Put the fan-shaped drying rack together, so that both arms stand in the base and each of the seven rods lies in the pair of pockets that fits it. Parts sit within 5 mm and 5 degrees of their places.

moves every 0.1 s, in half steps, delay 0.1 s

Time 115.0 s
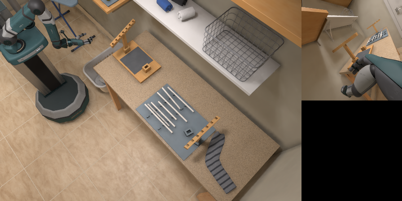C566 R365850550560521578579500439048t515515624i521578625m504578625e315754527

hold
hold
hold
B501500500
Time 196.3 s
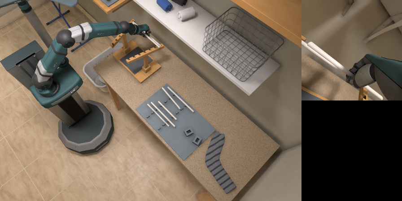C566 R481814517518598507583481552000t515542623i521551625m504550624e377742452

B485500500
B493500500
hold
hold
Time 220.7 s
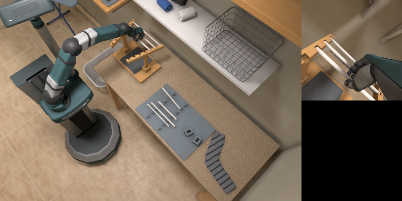C566 R468822516500600501574500568014t515532624i521560625m504561625e388740437

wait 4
Rm501502501
hold
hold
R500496500
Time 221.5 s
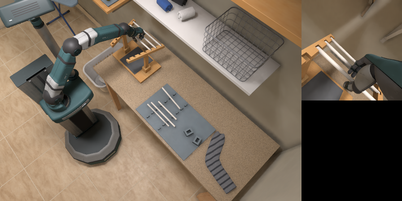C566 R468822516500600501574500568024t515527624i521566625m505566625e388740437

R500490500
R500482500
R500476500m499500500
R500472500
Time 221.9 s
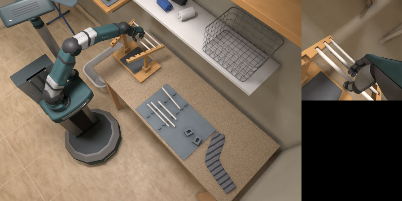C566 R468820516500600501574500568024t515527624i521566625m505567626e388740436

R498470501
R498474501
R500482500
R499490498
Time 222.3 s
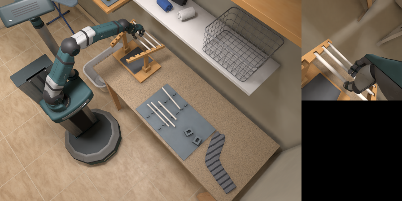C566 R468814516500600501574499568024t515527624i521566625m504567626e387738435

hold
hold
R500500500
hold
B504500500
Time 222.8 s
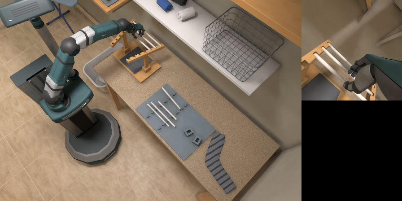C566 R468814516500600501574500568024t515527624i521566625m504567626e387738435

B512500500
B522500500
B531500500
B539500500
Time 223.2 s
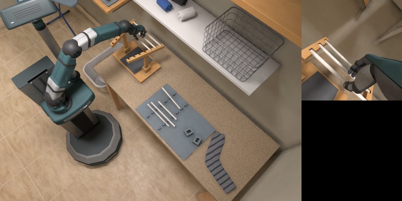C566 R472814511500600501574500568024t515527624i521566625m504567626e390738432

B546500500
B553500500
B559500500
B564500500
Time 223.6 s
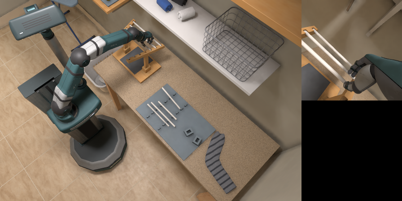C566 R486814496500600501574500568024t515527624i521566625m504567626e402738418

B568500500
B570500500
B572500500
R500500500 B573500500
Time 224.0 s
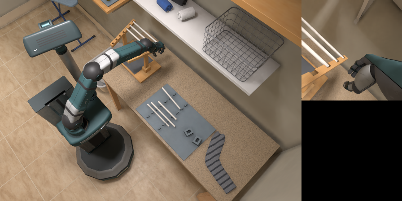C566 R505814475500600501574500568024t515527624i521566625m504567626e421738397

B572500500
B570500499
B567500499
B562500500
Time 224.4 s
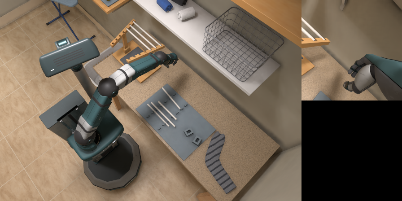C566 R525814452500600501574500567024t515527624i521566625m504567626e441738374

B556500500
B550500500
B543500500
B536500500
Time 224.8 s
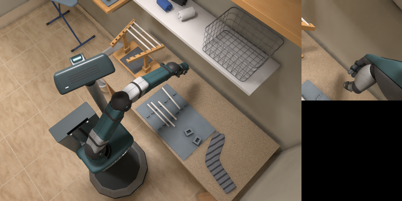C566 R540814435500600501574500567024t515527624i521566625m504567626e457738356

B527500500
B518500500
B509500500
hold
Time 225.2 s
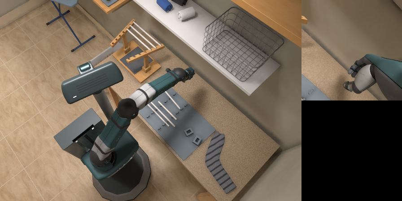C566 R547814427500600501574500567024t515527624i521566625m504567626e465738347

hold
hold
hold
R489510489t500502500i500499500m500498499
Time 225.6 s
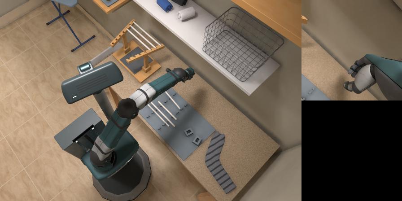C566 R547814427500600501574500567024t515527624i521566625m504567626e466738346

R475524477t501504499
R461538463t501500500i500501500m500499500
R455548455t501503500i500498500m500499500
R450556451t501506499i500496499m500498500
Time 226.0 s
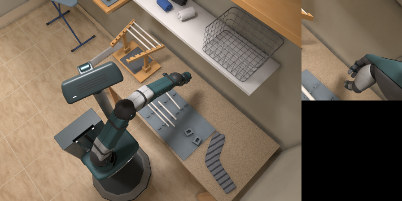C566 R541820421500600501574499567021t515529624i521566625m504566625e463735344

R445562450498500501500
R445566450t499498500i500501500m501500500
R450568451t499495501m500501500
R452570452
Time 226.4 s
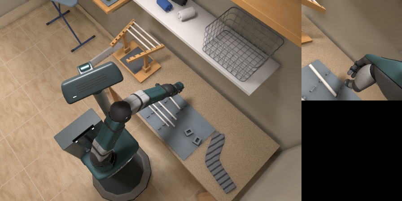C566 R530833411500600501574499568016t516533623i521563625m504564625e459730340

R452572452
R453574454
R453576454
R456580457
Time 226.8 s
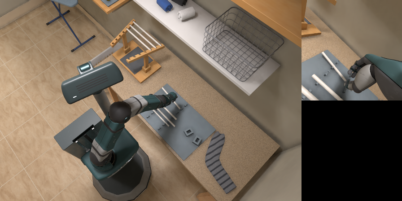C566 R520848401500600500574500567021t515529624i521565625m504565625e458730339

R459580460
R469572469
R474564476
R481548484
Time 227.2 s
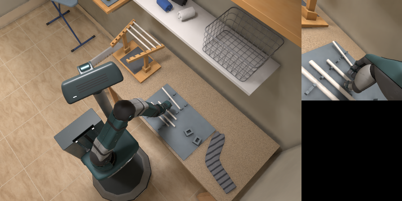C566 R512864394500600500574500567021t515529624i521565625m504565625e462734342

R486534490
R492526495
R497526497
R500520500
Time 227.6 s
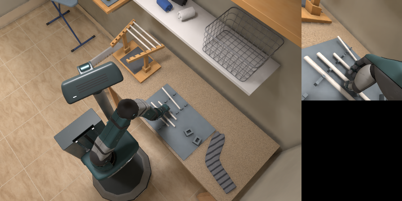C566 R510872392500600500574500567021t515529624i521565625m504565625e465738346

R500518500
R501512502
R503510501
hold
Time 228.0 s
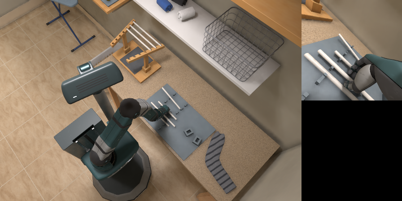C566 R510875392500600500574500567021t515529624i521565625m504565625e468740347

hold
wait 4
Rt500505500i500496500m500495500
R497500499
R497500497t500505500
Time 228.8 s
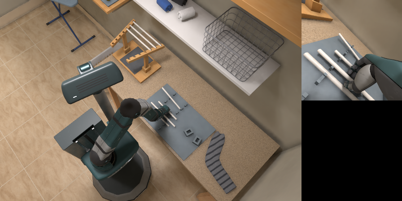C566 R510876392500600500574500567018t515531624i521563625m504563625e468741348

Rt500505500i500496500m500495500
Rt500504500i500496500m500495500
Rt500504500
Rt500501500i499500500m500499500
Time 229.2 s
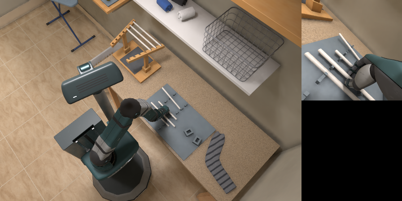C566 R510876391500600500574500567009t515535625i521560625m504559626e468741348

Rt500505498i500498499m500498499
Rt501509497i500496498m501497498
hold
hold
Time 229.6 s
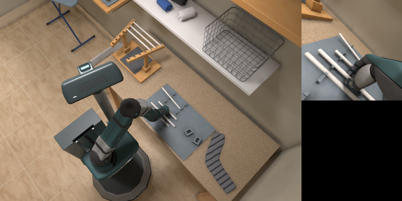C566 R510876391500600500574500567008t515536624i521559625m504559626e468741348

Ri499496499m500496499
hold
hold
hold
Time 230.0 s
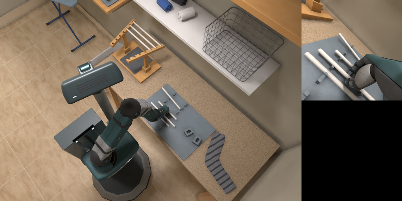C566 R510876391500600500574500567008t515536624i521559625m504558626e468741348

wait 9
R502494499
R502488499
R500480500
R497470499
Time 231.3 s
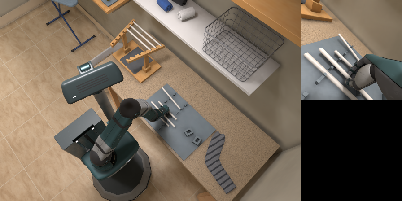C566 R510875391500600500574500567008t515536624i521559625m504558626e467740347

R500450500
R502434499
R508422504
R514416508
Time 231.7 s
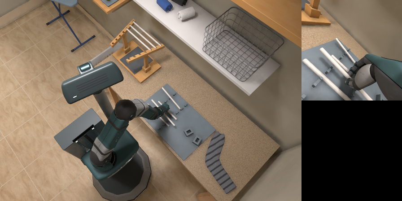C566 R510865391500600500574500567008t516536624i521559625m504558626e462734342

R521416516
R527420520
R532424524
R538426528
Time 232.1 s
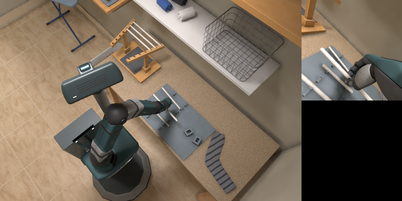C566 R514848394500600500574500567008t516536624i521559625m504558626e454726335

R542428533500502500500
R548430538t499508498i500496499m500496498
R551436541
R554442542
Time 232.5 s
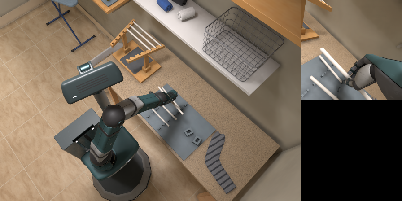C566 R523832401500600500575500567008t516536624i521559625m504558626e452725333

R555446544
R555452544
R551458541
R546466532502502499500
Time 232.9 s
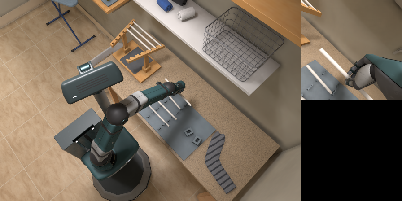C566 R535821410500600499575500567008t515536625i521559625m504558626e457728336

R534476523
R523484517
R512490508
R503496503
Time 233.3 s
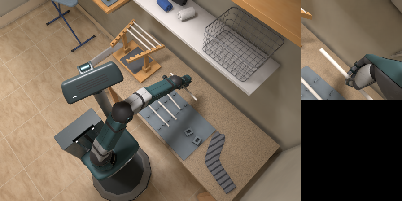C566 R542815416500600500575500566008t515536625i521559625m504558626e461731340

hold
hold
hold
hold
B495500500
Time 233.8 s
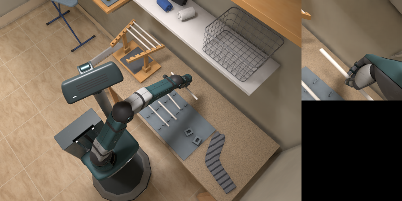C566 R543815416500600500575500566008t515536625i521559625m504558626e461732340

B487500500
B477500500
B468500500
B459500499
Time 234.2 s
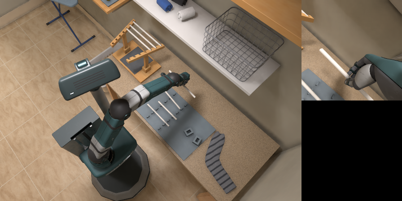C566 R539815421500600500575500566008t515536625i521559625m504558626e458732343

B452500499
B445500499
B439500499
B434500499
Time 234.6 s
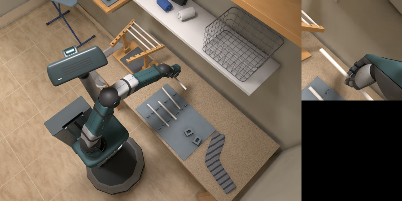C566 R525815437500600500575500566008t515536625i521559625m504558626e445732358

B431500499
B429500499
B429500499
B428500499
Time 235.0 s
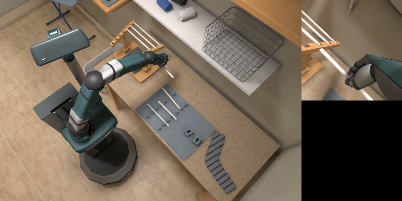C566 R506815458500600500576500565008t515536625i521559625m504558626e426732379

B431500499
B434500499
B439500499
B445500499
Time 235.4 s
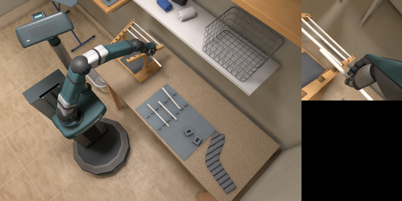C566 R487815480500600500576500565008t515536625i521559625m504558626e407732401

B452500499
B460500499
B468500499
B477500499
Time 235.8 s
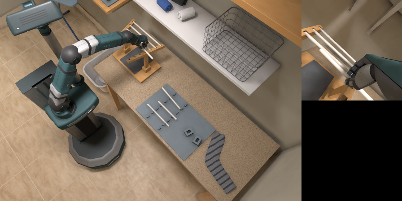C566 R475815494500600500576500565008t515536625i521559625m504558626e393732417

B487500500
hold
hold
hold
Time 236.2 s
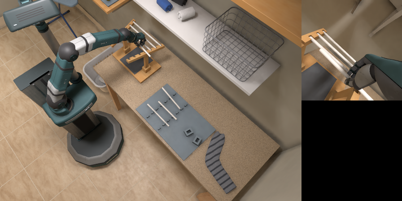C566 R472815497500600500576500565008t515536625i521559625m504558626e389732422

hold
R492500507
R488500513500498500500
R480500520500496500500
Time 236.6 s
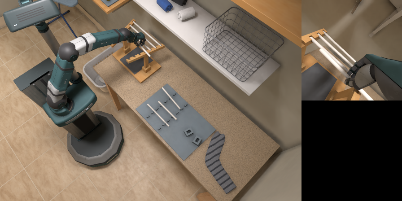C566 R471815498500600500576500565008t515536625i521559625m504558626e389732422

R474500527500494500500
R469500531501494502500
R468502533501494502500
R469504531501494502500
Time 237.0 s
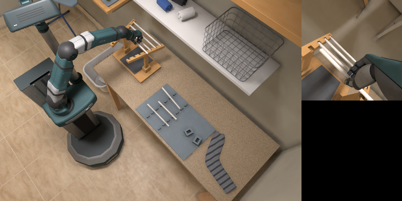C566 R465815504499600501573500568008t515536625i521559625m504558626e387732424

R474504527500494500500
R484506519
R491508510
hold
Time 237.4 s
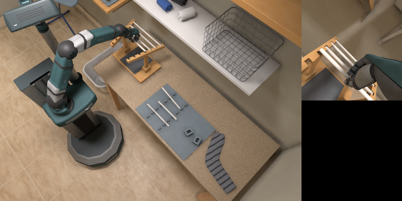C566 R461816509499600501571500571008t515536625i521559625m504558626e386732426

R499502503500500500500
hold
hold
hold
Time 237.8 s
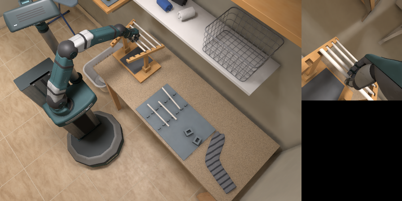C566 R461817509499600501571500571008t515536625i521559625m504558626e387733426

R498502501
R498506501
R498510501
R500512500
R500512500
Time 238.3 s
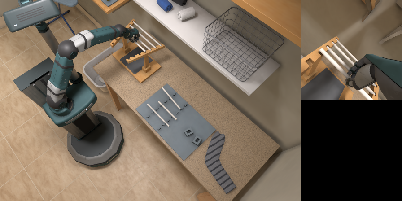C566 R461818509499600501570500571008t515536625i521559625m504558626e387733427

R500512500
R498512501
R498510501
R498508501
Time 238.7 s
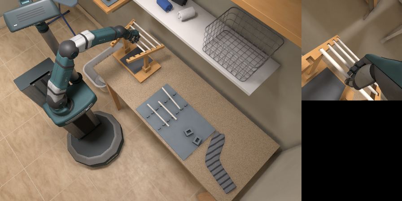C566 R461821510499600501570500571008t515536625i521559625m504558626e387734427

R500506500
hold
hold
hold
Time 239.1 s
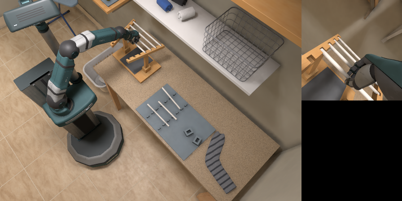C566 R461822510499600501570500571007t515536625i521559625m504558626e388734428

hold
hold
Rt499506498i500497499m500497499
Rt500502499i500499499m500499499
Rt500499500i500501500m500501500
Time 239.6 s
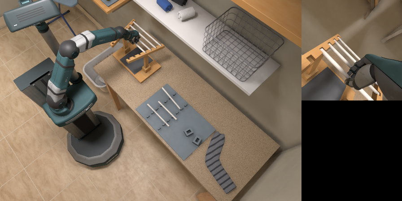C566 R461822510499600501570500571008t515536625i521559625m504558626e388734428

Rt500497500i500503500m500503500
Rt500495500i500505500m500505500
Rt500492500i500508500m500508500
Rt500494500i500505500m500506500
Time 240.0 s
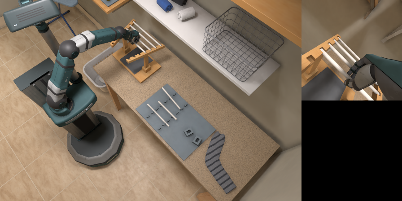C566 R461822510499600501570500571013t515533625i521562625m504561626e388734428

hold
Rm500503500
R500500500
Rm500503500
